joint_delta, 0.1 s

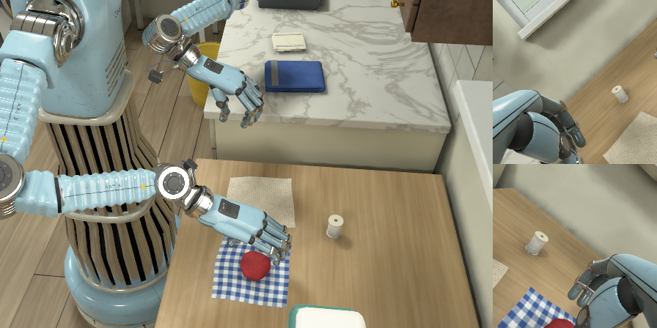R joints -3 74 -14 115 29 -41 53, 475 -382 72, 0 0 -100, 100 -8 0, 80, tips 16 41 127, 25 137 128, 6 138 127, -11 138 122, -28 141 106. L joints 81 20 -77 126 30 -108 103, 403 -116 192, 0 0 -100, -99 16 0, 34, tips 16 -64 127, 25 -114 127, 6 -114 127, -11 -115 122, -28 -118 106. Torso joints 403. Camera 523 -1008 939, -7 70 -71, 100 10 0

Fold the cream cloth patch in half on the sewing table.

R508502489498508511487485t500509501i500490500m500491500r500491500l500491500 L496503494484491519492501t500500499i500500500m500500500r500500500l500500500
